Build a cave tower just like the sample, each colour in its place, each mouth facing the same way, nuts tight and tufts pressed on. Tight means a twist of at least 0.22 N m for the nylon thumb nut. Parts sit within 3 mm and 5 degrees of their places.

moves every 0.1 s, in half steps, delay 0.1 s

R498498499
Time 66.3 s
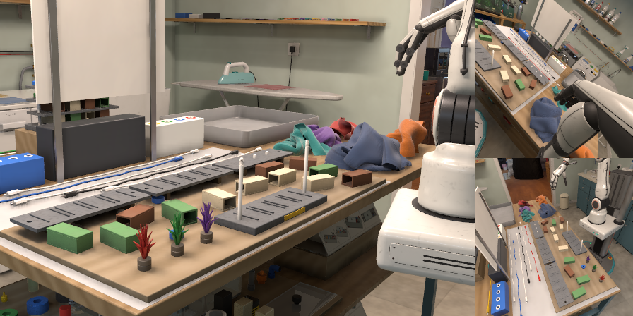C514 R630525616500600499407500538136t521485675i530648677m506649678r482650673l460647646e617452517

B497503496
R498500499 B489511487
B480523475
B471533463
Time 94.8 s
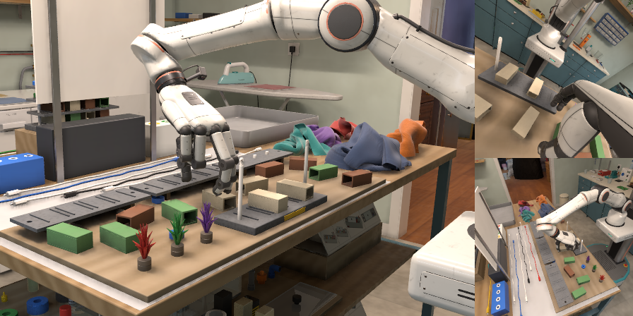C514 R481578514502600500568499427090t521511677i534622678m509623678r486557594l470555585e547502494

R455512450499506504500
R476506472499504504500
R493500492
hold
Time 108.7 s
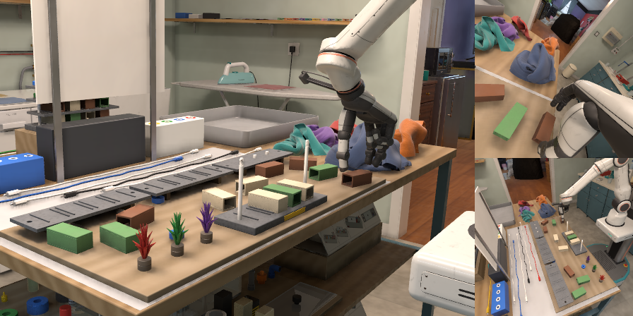C514 R578581581500600500578500563090t521511677i534622678m509622678r486557594l469556584e604456488

R501500498
hold
hold
R500500497
hold
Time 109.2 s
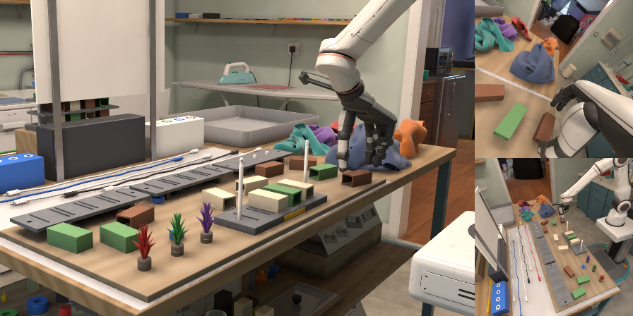C514 R578581581500600500578500563090t521511677i534622678m509622678r486557594l469556584e604456488

R500500500
hold
hold
R500522497
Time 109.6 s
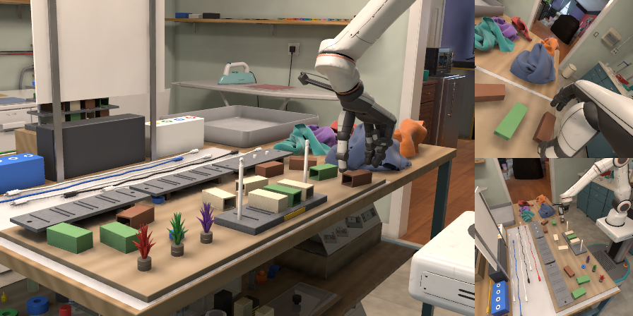C514 R578581581500600500578500563090t521511677i534622678m509622678r486557594l469556584e603456488

R498544493
R499544494
R500526497
R501510498
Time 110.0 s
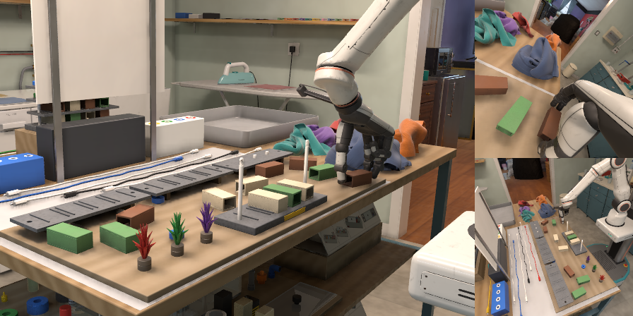C514 R578589581500600500578500563090t521511677i534622678m509622678r486557594l469556584e600458492

hold
hold
Rt500502500i500498500m499497500
Rt500508500i500493500m499491500
Rt500511500i500489500m500488500
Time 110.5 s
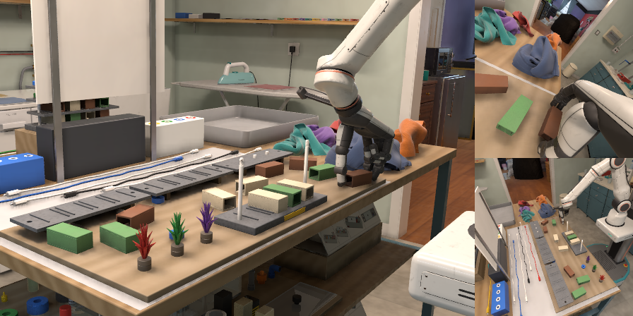C514 R578590581500600500578500563087t521512677i534621678m509620678r486557594l469556584e600458492

Rt500511500i500489500m500489500
Rt500508500i500495500m500500499
Rt500498500i500499500m500499500
Rt500503499i500498499m500496499r500501498l501500499
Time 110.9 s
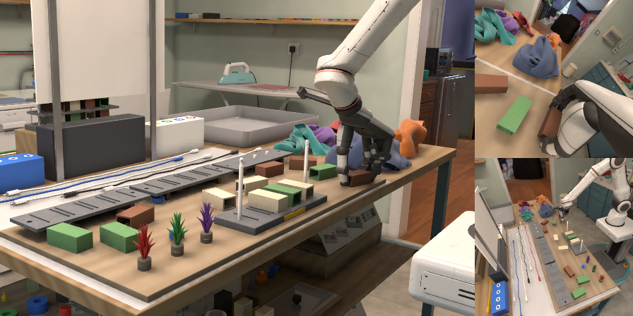C514 R578590581500600500578500563069t521521677i534611678m509612678r486557594l469556584e600458492

Rt501508499i499495499m500493499r500500496l501501496
R500498500t501512499i499494500m500494499r500500496
R500490500i499495500r500500496l501501496
R501482498t501512499i500492499m500492499r500500496l501501497
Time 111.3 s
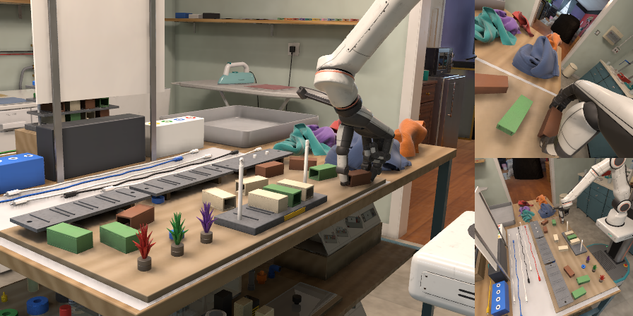C514 R578589581500600500578500563067t522522677i533610678m509610678r486557590l470556581e600458492

R501470498r500500496l501501497
R501464498t500512499r500501496l500501497
R501474498r499501496l500500497
Rr499501496l500501497
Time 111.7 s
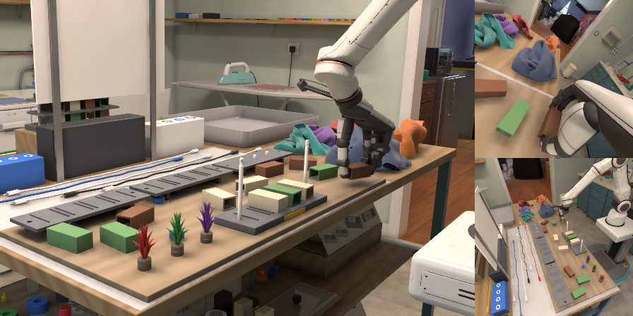C514 R577583581500600500578500563066t522522677i534609678m509609678r486558585l470558576e603456489

hold
Rr500501497l500501498
R500496497
R489484487500492500500r500502498l500501498
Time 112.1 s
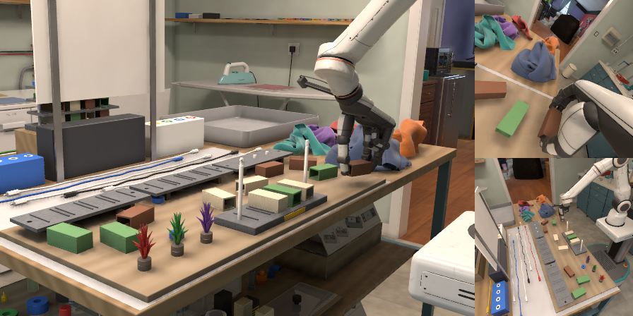C514 R578583581500600500578500563066t521522677i534609678m509609678r486558581l469559573e603456489

R477470473500482500500
R464458458500472500500
R456450448499466502500t501512499r499502499
R453446446499464502500
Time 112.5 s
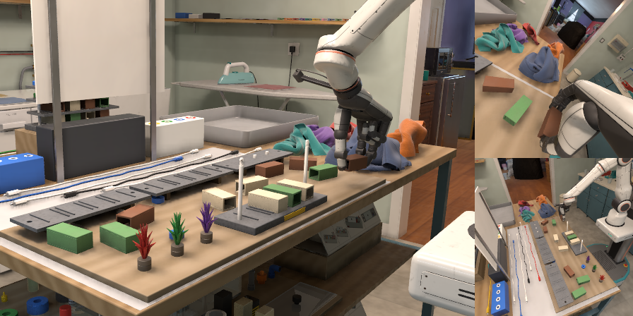C514 R571576574500600500566500575066t521522677i534609678m509609678r486560579l469560572e608453478

R453448446500464500500
R453450446498464499500
R452450447497462500500
R452448447498462503500
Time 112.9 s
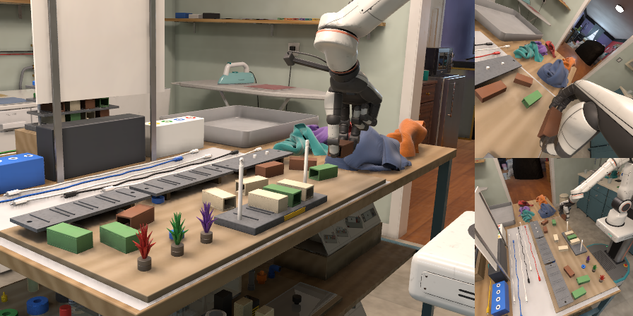C514 R561565562501600501543499590066t521522677i534609678m509609678r485561579l469560572e617450466

R455448447498464503500
R453450446497464500500
R452456447497462500500
R450470446499462502500
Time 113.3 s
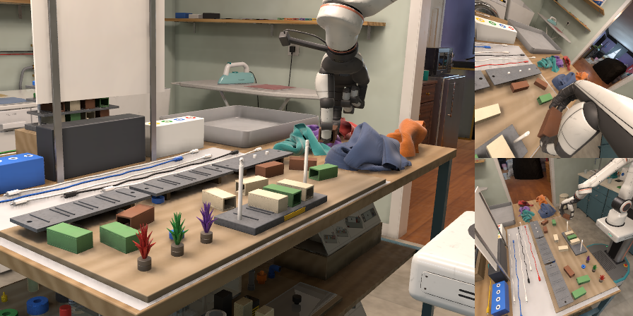C514 R550554550501600501517499599066t521522677i534609678m509609678r485561579l469560572e627450459

R452484447499464502500
R452494447497464500500
R452502447496462502500
R452514447498462503500
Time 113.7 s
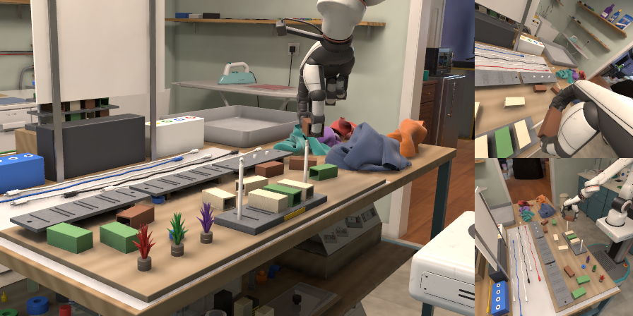C514 R540552539501600501488500599066t521522677i534609678m509609678r485561579l469560572e631451457

R452528447498464503500
R452538447498464503500
R454542448499464502500
R452544447499462502500
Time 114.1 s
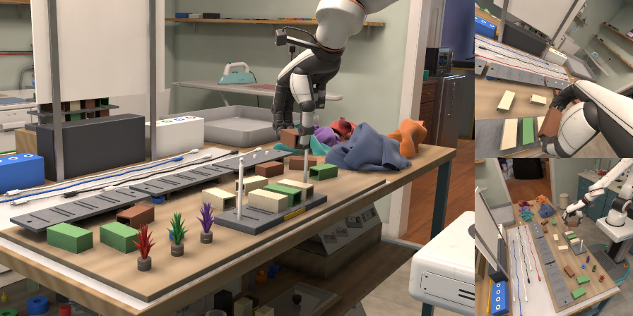C514 R529558527501600501461500592066t521522677i534609678m509609678r485561579l469560572e630451458

R451542449498462503500
R452544447498462503500
R452544447498464503500
R454546448498466503500
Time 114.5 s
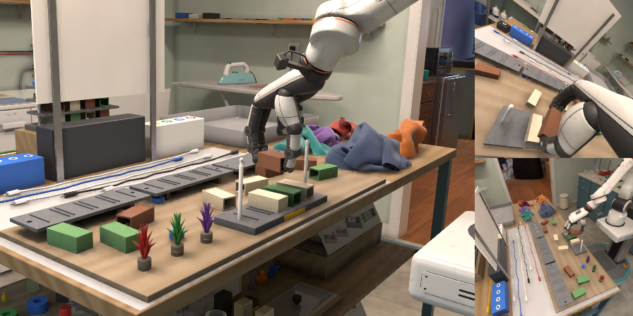C514 R518568515501600501437500577066t521522677i534609678m509609678r485561579l469560572e624450461

R459548455498468503500
R471550469499476502500
R483550480499486502500
R493534490498494503500
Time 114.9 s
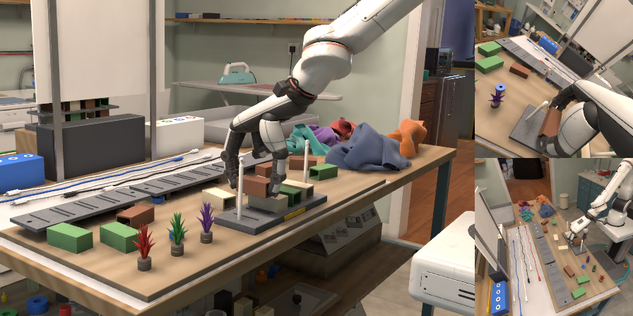C514 R511579506501600501422501562066t521522677i534609678m509609678r485561579l469560572e615450465

R498516496498498503500
hold
hold
hold
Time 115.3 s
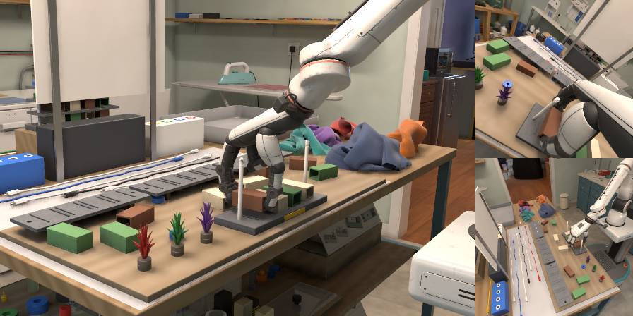C514 R510582505500600500421500561066t521522677i534609678m509609678r485561579l469560572e613451465

hold
hold
R500498503
hold
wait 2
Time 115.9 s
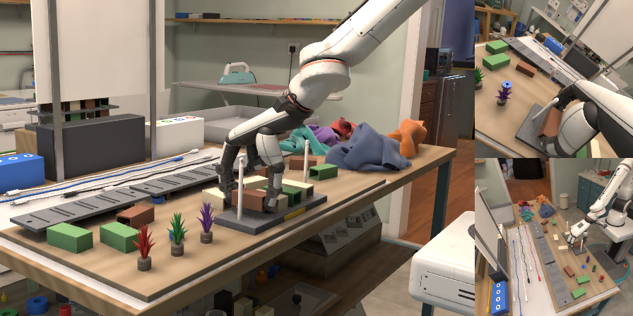C514 R509582506500600500421500561066t521522677i534609678m509609678r485561579l469560572e613451465

R503506500500498500500
R504514498500494500500
R504518498
R503512500t501509499i499495499m500494498
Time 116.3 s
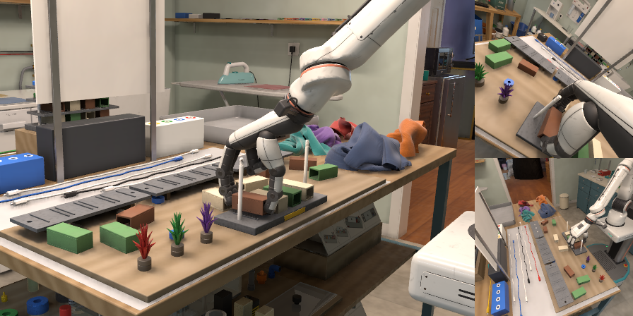C514 R510585505500600500419500559066t521522677i534609678m509609678r485561579l469560572e611451466

R503506500t500503500i500498500m500498500
Rt500499500i500501500m500501500
Rt500499500m500502500
Rt500499500i500502500m500502500
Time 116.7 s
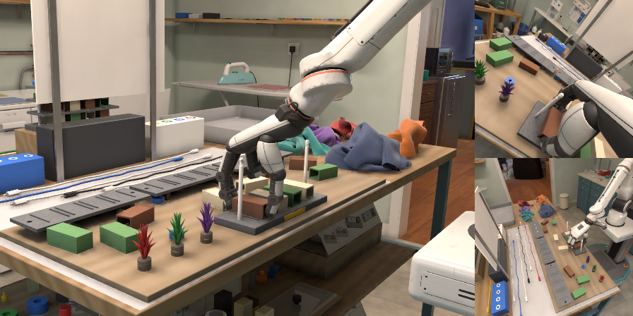C514 R510586505500600500419500559070t521520677i534611678m509611678r485561579l469560572e611451466

Rt500498500i500502500m500502500
Rt500495500i500506500m500507500r500499502l500499502
Rt500489500i500511500m500511500l501496504
Rt500492500i500509500r500497508l500498506
Rt500497500r500498506l501498508
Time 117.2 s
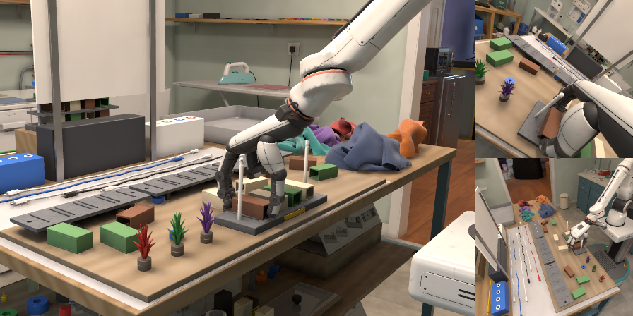C514 R510586505500600500419500559087t521512677i534620678m509620678r486560582l469557575e611451466

Rr501496506
Rr500498505l501499505
Rr500499504
Rl501500502
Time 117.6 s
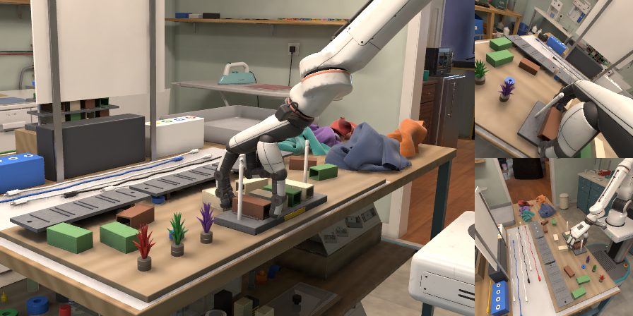C514 R510586505500600500419500559090t521511677i534622678m509622678r486556590l469556583e611451466

Rr500501502l501500501
R500494500t500497500i500503500m500503500r500501502
R496472505t500495500i500505500m500506500r500501502
R490450510t500495500
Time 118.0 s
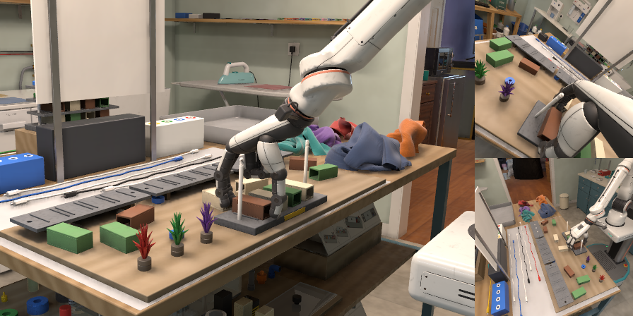C514 R510585505500600500419500559093t521509677i534624678m509624678r486557593l470556584e612451466

R471450523
R448462536
R426482547
R412492552
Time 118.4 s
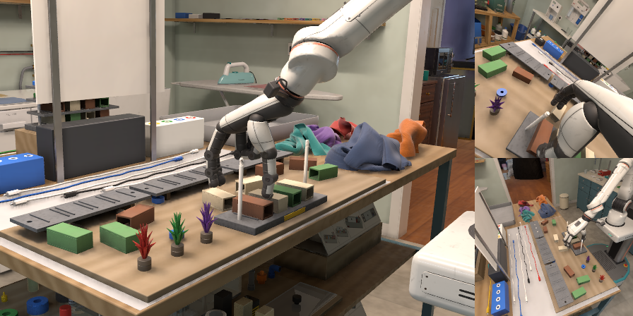C514 R501576511500600499419501559101t521506677i534627678m509628678r486557594l470556584e607451468

R403500548502502501500
R398502537
R394502526
R395502514
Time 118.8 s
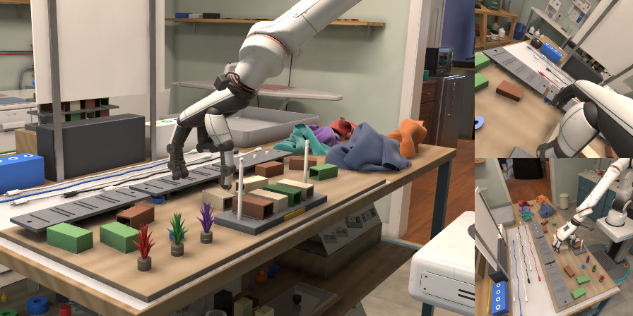C514 R479576520501600499420502560101t521506677i534627678m509628678r486557594l470556584e587458475

R394502499
R395502487
R396502473502502504500
R398502462
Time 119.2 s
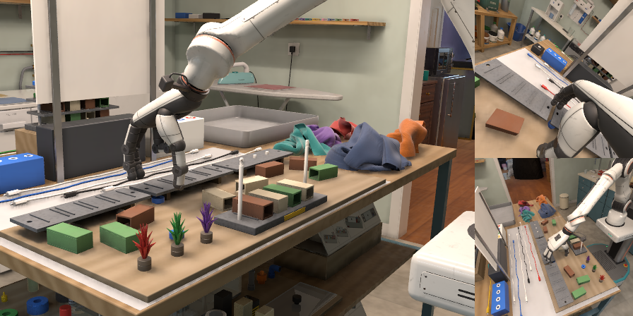C514 R455577519502600499420502560101t521506677i534627678m509628678r486557594l470556584e570468477

R404502452
R410502444
R424504444
R438506452
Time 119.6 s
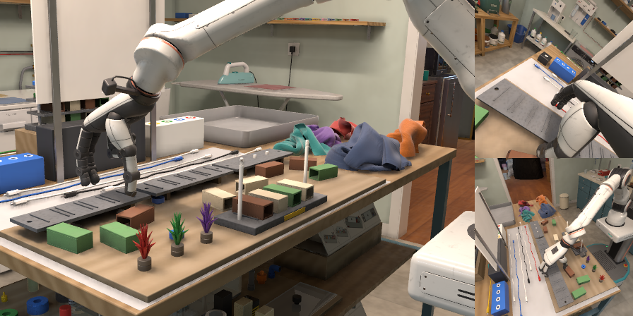C514 R434579508501600499420502560101t521506677i534627678m509628678r486557594l470556584e557479474

R464502471
R492498491
hold
hold
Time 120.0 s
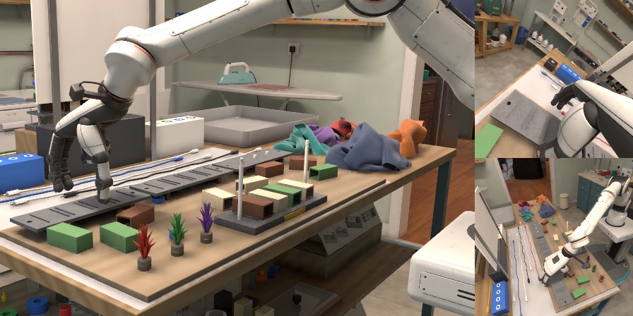C514 R427580503501600500420501560101t521505677i534627678m509628678r486557594l470556584e554482473

R506518499
R508536496
R508538496
R504522498
